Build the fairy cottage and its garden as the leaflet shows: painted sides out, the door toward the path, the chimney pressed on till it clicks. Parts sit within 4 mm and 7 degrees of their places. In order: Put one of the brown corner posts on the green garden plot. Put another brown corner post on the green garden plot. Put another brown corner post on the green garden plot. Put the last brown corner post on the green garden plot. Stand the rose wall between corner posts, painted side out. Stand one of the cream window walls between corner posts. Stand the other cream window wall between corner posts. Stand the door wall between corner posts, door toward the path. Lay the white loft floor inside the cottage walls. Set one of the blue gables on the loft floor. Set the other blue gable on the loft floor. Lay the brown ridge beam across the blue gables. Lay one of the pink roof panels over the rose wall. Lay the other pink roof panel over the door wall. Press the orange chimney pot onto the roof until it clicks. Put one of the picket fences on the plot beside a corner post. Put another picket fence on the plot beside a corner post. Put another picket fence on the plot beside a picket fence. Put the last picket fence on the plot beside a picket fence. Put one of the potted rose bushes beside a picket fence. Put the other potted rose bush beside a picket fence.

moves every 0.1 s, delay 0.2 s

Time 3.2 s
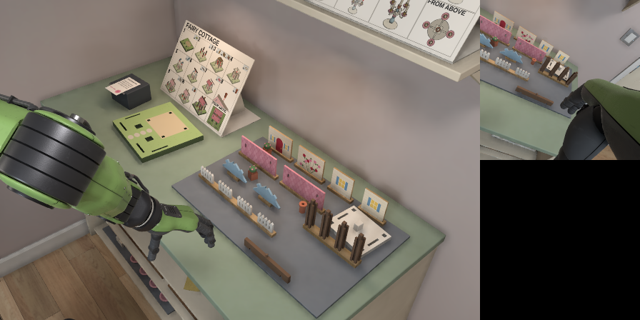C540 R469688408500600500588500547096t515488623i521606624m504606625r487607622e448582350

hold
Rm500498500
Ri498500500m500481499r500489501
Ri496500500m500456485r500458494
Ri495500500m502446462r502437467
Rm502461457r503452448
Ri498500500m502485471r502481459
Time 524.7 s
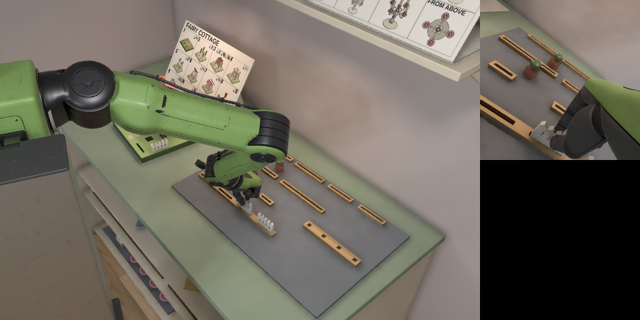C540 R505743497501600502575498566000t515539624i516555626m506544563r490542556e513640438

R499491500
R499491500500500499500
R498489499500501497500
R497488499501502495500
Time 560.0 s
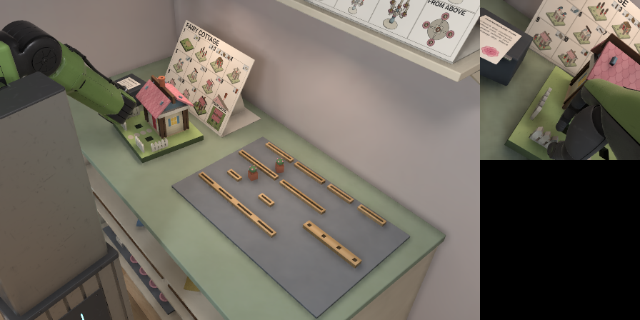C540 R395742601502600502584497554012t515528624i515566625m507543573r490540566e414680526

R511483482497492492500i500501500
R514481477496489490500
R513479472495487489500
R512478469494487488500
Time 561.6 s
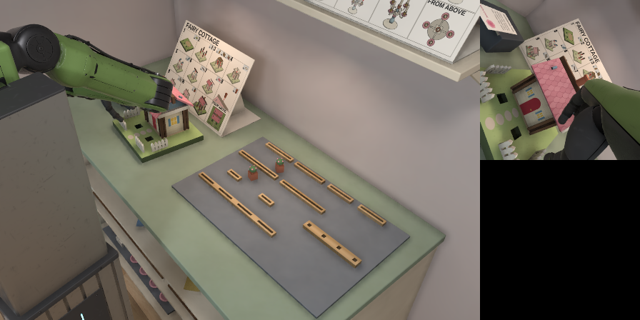C540 R408716570542590496547482586029t515516624i515577625m506543574r490540566e443666519

R501500499500500500500 B484500468
B476501452
B470502440
R503500498 B466502433
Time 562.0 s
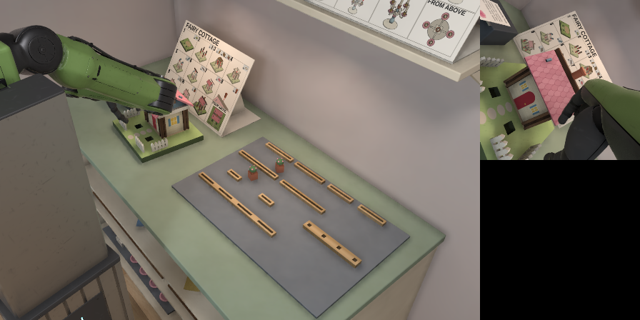C540 R415716567543590494551482584029t515516624i515577625m506543574r490540566e449666514

B465502431
R499499499 B466502432
B468502436
B473502446
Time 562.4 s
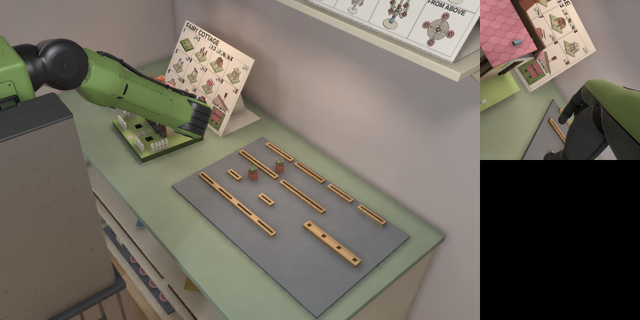C540 R451716546540590486566482573029t515516624i515577625m506543574r490540566e472666489

B480501460
B488501478
R497500504
hold
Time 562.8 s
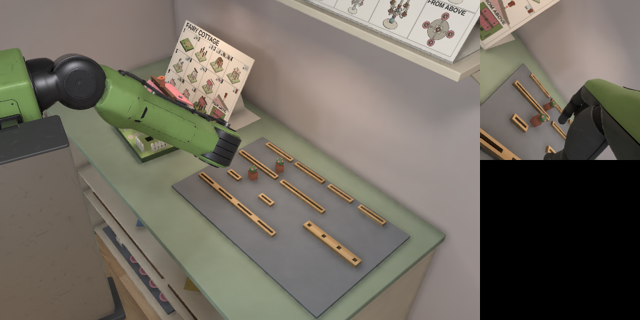C540 R476716523537591480577482561029t515516624i515577625m506543574r490540566e488666464

hold
hold
hold
hold
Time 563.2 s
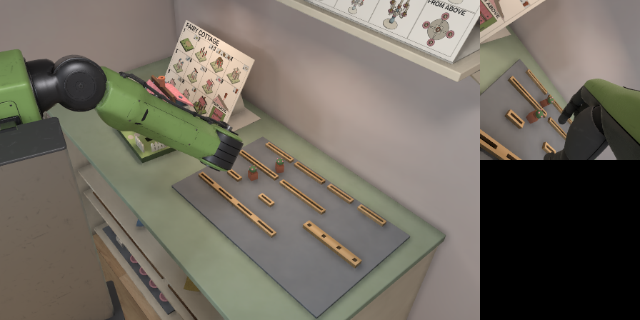C540 R477716523537590479578482560029t515516624i515577625m506543574r490540566e489666462

hold
hold
R504502504499501499500
R509504507
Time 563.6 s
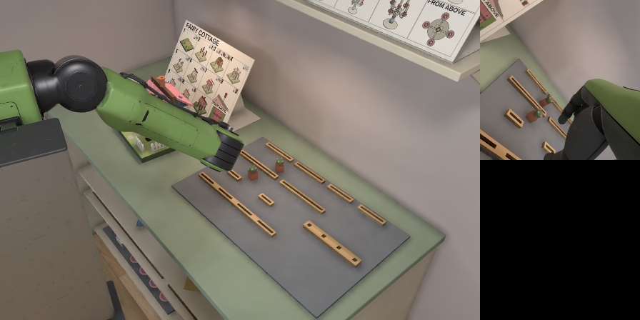C540 R477716522537590479578482560029t515516624i515577625m506543574r490540566e489666462

R513506511498502498500
R516507513497503498500
R517508514496504498500
R518508513496504498500
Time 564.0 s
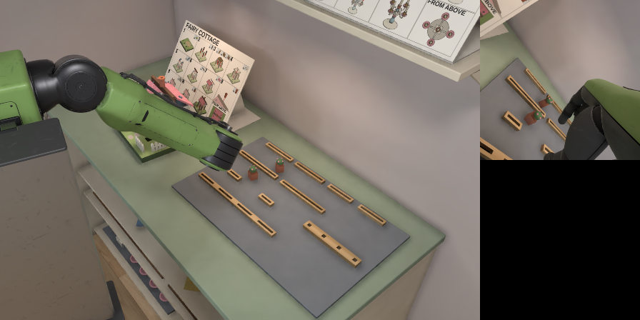C540 R480717525538589477579482559029t515516624i515577625m506543574r490540566e488667463

R518507512497503498500
R518507510497503498500
R518507509497503499500
R518507509497503499500
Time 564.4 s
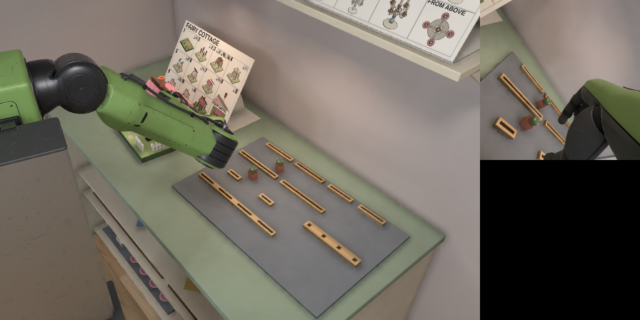C540 R488721530539587470581483556029t515516624i515577625m506543574r490540566e485669467

R519506509496503499500
R518506508496504499500
R518506506496504499500
R517506505496503500500
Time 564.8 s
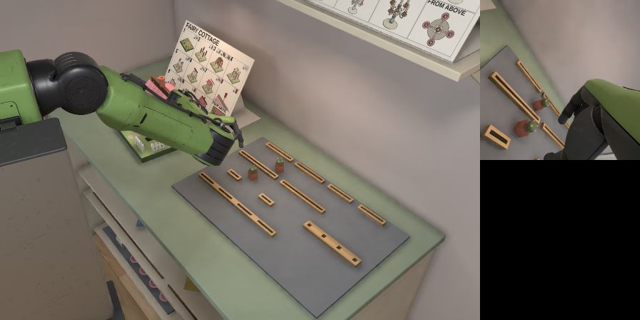C540 R496724534539584463584485552029t515516624i515577625m506543574r490540566e483670471

R517506504496503500500
R517506503496503500500
R516506502496503500500
R515507502496503501500
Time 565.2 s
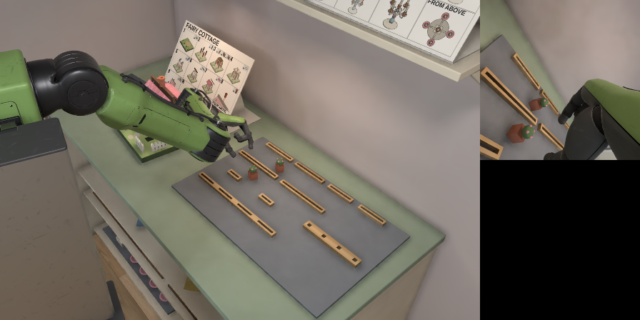C540 R503727536537582455587488549029t515516624i515577625m506543574r490540566e480670475

R512511500497503502500
R509514499498502502500
R505515499500500502500
R502513500501500502500
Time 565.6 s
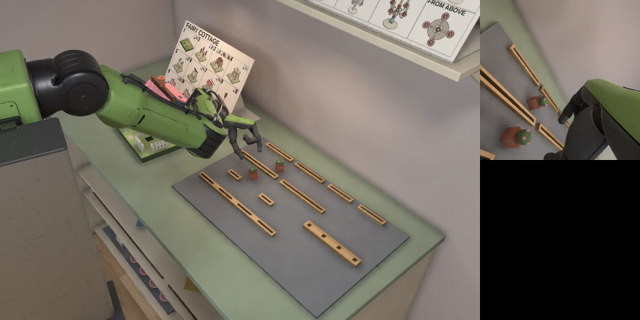C540 R510730537533579449589492545029t515516624i515577625m506543574r490540566e478671479

R500508500
hold
hold
hold
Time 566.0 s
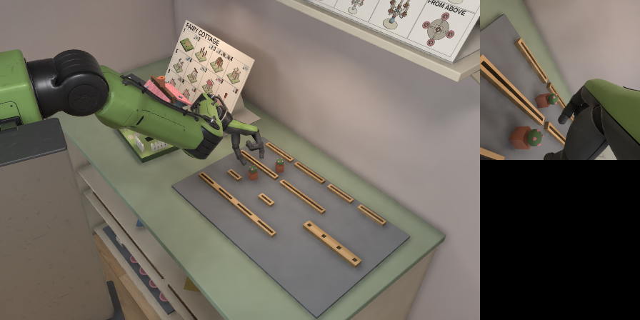C540 R511735536530580449590495544029t515516624i515577625m506543574r490540566e476672480

R500507499501499501500
R501513498501499502500
R501517498501499503500
R500517500501500503500
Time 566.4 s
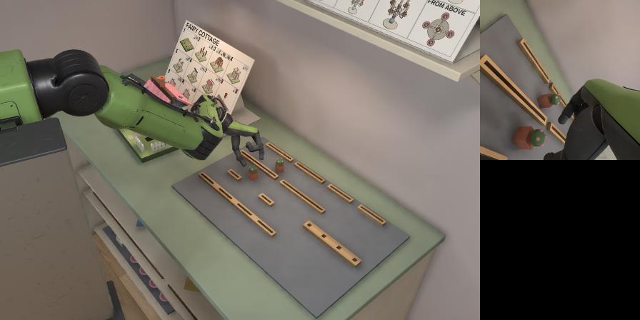C540 R511737536530581450589495545029t515516624i515577625m506543574r490540566e476672479

R500517500501500503500
R500516500501500503500
R500515500501500503500
R500512500502500502500
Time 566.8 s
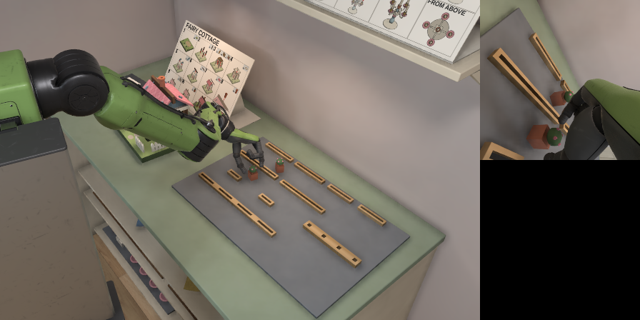C540 R511745536526583451589499545029t515516624i515577625m506543574r490540566e473674480

R500507500
hold
R500500500500499500500
Rt500505500i500496500
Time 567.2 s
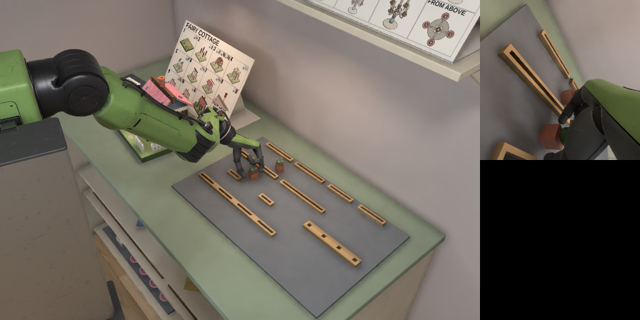C540 R511749536524584452589500545029t515516624i515577625m506543574r490540566e471675481

Ri500495500
Rt500505500i500495500
Rt500504500i500495500
Rt500504500i500495500
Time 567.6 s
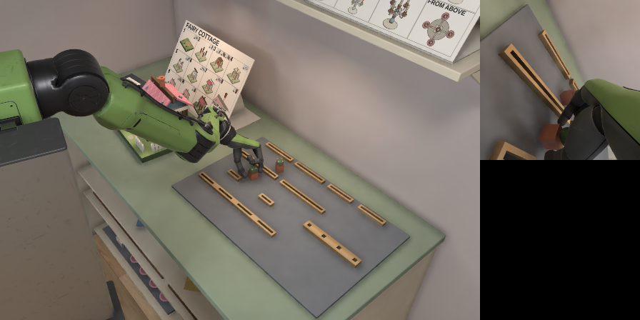C540 R511749536525584452589500546023t515520624i515573625m506543574r490540566e471675480

Rt500504500i500495500
Rt500504500i500495500
Rt500504500i500495500
Rt500504500i500495500
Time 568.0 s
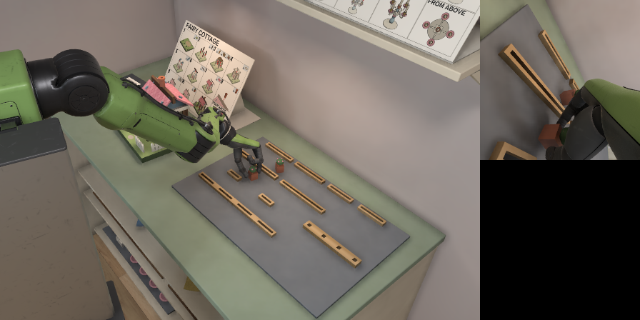C540 R511749536525584452589500546016t515525624i515567625m506543574r490540566e471675480

Rt500504500i500495500
Rt500502499i500497499
Rt500506498i501493497m500500499r500500498
Rt501511497i502489496m500500497r500500497
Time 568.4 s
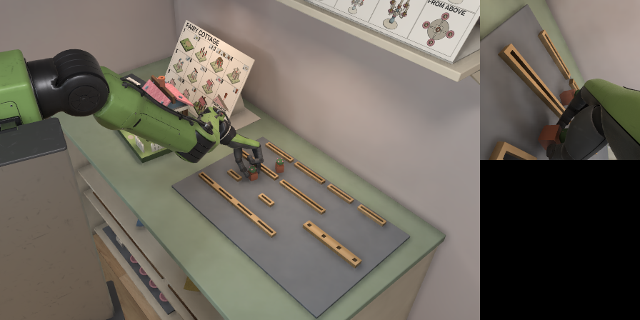C540 R511749536525584452589500546011t515528625i515564626m506543574r490540566e471675480

Rt501513497i502488497r500500497
Ri501489497m500500497r500500497
R499499500m500500497r500500497
R499496500m500500497r500500497
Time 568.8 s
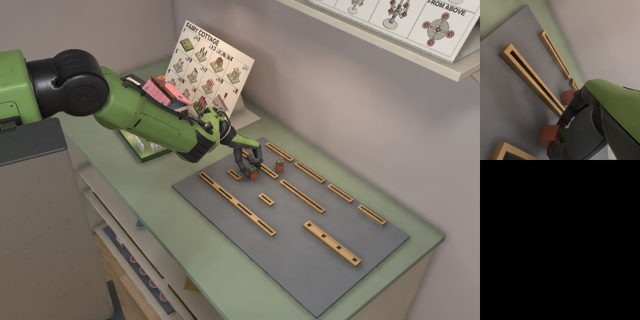C540 R511749536525584452589500546010t515528624i516562625m506543571r490540563e471675480

R499492500499500499500m500500497r500500497
R499487500499501498500
R499484500499501497500m500500497r500501497
R499484500499500497500
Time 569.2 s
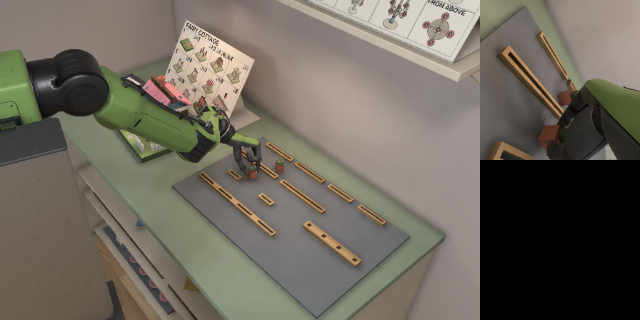C540 R511747536526584451589499546010t515528624i515562625m507543567r490541559e472675480

R499486500499500498500m500500497
R499491500499500499500m500501498r500501499
hold
hold
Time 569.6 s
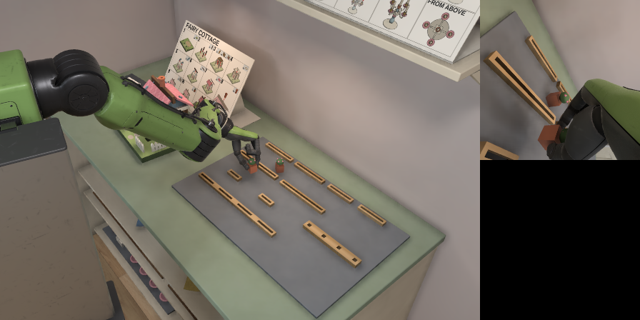C540 R511741536528582450589497545010t515528624i515562625m507544564r490542556e474673479

hold
R497497501499498500500
R492495502499494500500
R485491502498490500500
R480488501496487501500
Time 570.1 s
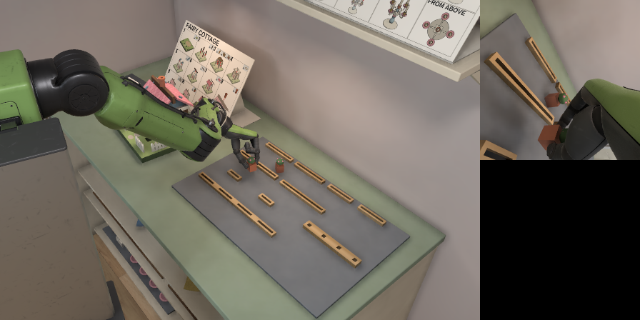C540 R510740536530581450588497547010t515528624i515562625m507544563r490542556e474673479

R475486500495484501500
R471485497495482501500
R469484494495482501500
R468483492494482501500
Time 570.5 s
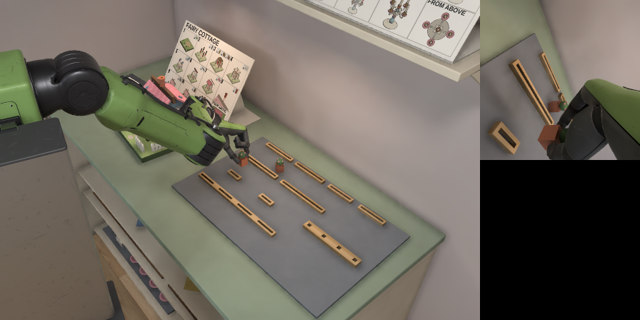C540 R501734537539579453576501565010t515528624i515562625m507544563r490542556e478673475

R468483489494482501500
R469484487494483501500
R473487487495486501500
R477489488495488501500
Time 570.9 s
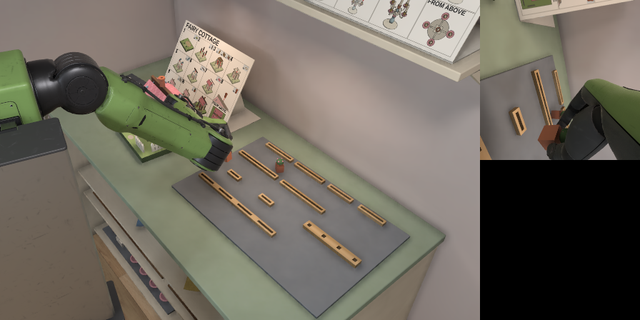C540 R488727533551576459556507583010t515528624i515562625m507544563r490542556e482671468

R483492490496491500500
R489494493498494500500
R494497496499497500500
hold
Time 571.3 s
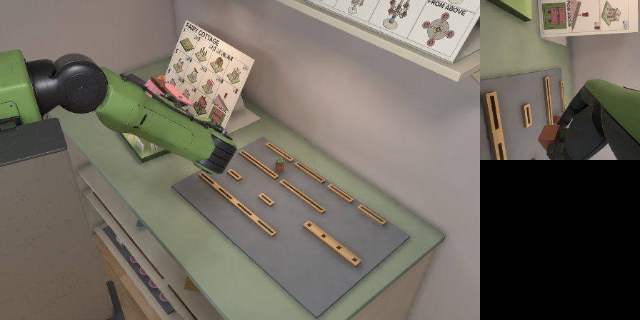C540 R480722528557574464542512590010t515528624i515562625m507544563r490542556e485670464

hold
hold
B500500501
B501500510
B503500526
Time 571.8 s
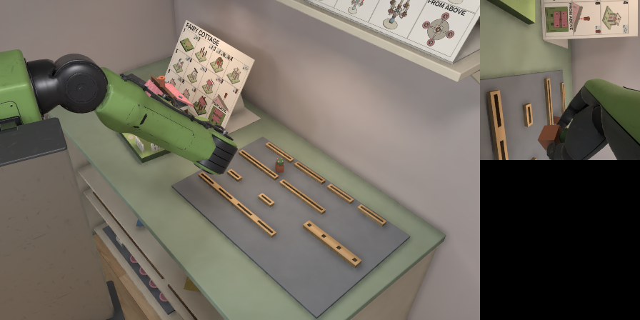C540 R479722528557574464540513591010t515528624i515562625m507544563r490542556e485670463

R498500501500500500500 B504500544
B506500556
B506500563
R499499501 B506500563
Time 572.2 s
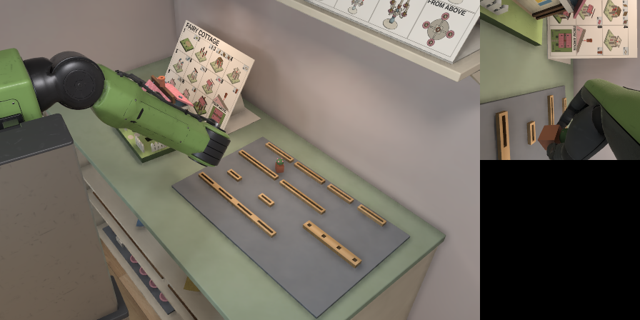C540 R467722536560574470531513594010t515528624i515562625m507544563r490542556e480670471

B505500558
B505500547
R500500499 B503500530
B501500512
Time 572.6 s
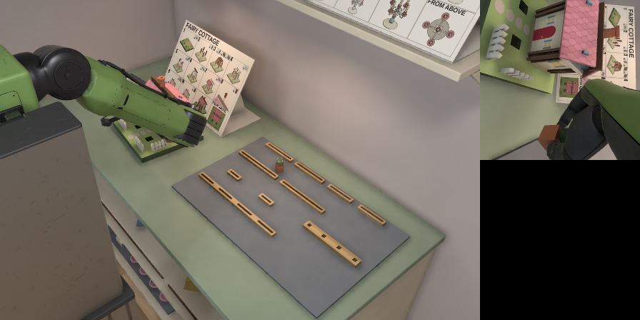C540 R442722551565574481514513598010t515528624i515562625m507544563r490542556e466670488

R502500498
hold
hold
hold
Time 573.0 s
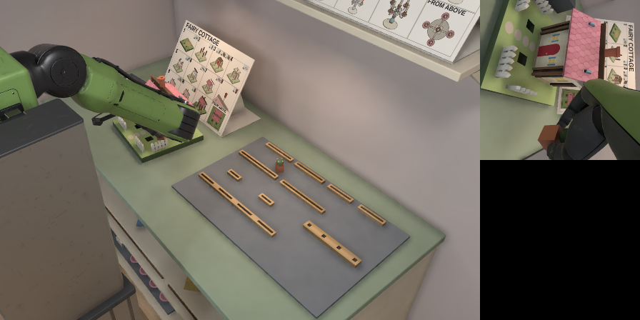C540 R437722552565574483511513599010t515528624i515562625m507544563r490542556e462670493

R499499500
R499496495500499500500
R498492489500497499500
R496486482500495499500
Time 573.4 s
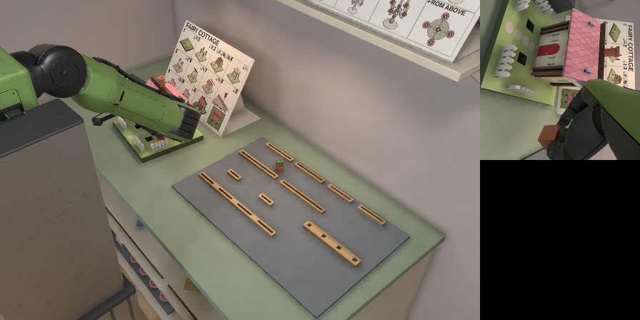C540 R437721552565574483510513599010t515528624i515562625m507544563r490542556e462670493

R494481476500493498500
R491480474499490499500
R488482476498487500500
R485491490498484502500
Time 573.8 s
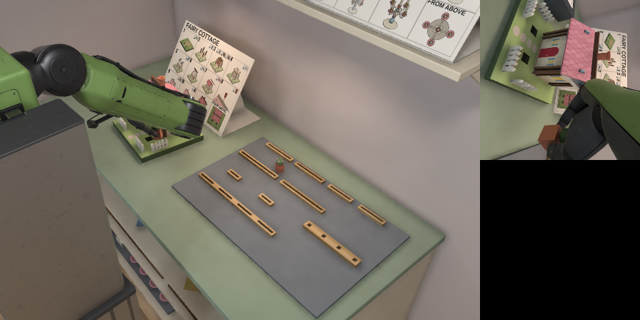C540 R435715544568573489502513599010t515528624i515562625m507544563r490542556e466667492

R483502506498482503500
R482510519499482504500
R481514524499483504500
R482514527500484505500
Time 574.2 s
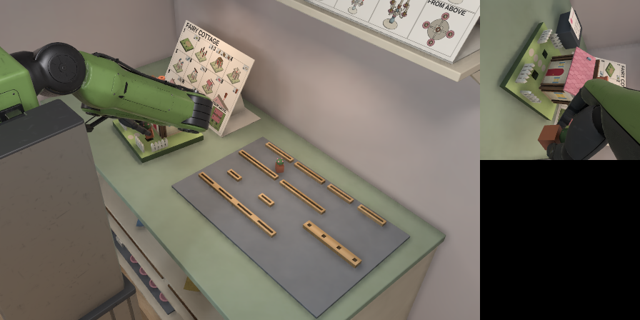C540 R429713543567574504477514596010t515528624i515562625m507544563r490542556e471662491

R483514529502484505500
R485514530502485505500
R487515532503486505500
R491516533503489505500
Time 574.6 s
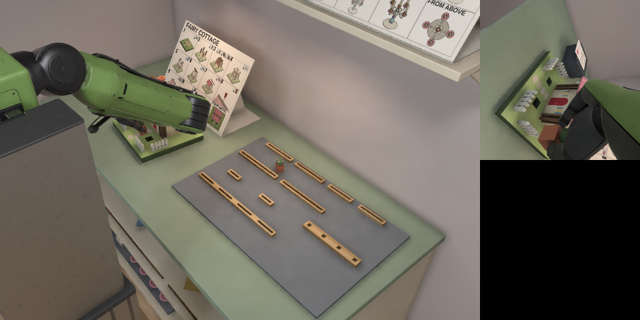C540 R421719555559578520455512588010t515528624i515562625m507544563r490542556e469663492

R495517532503493504500
R498516528503496504500
R500513524502498504500
R502512520502500504500
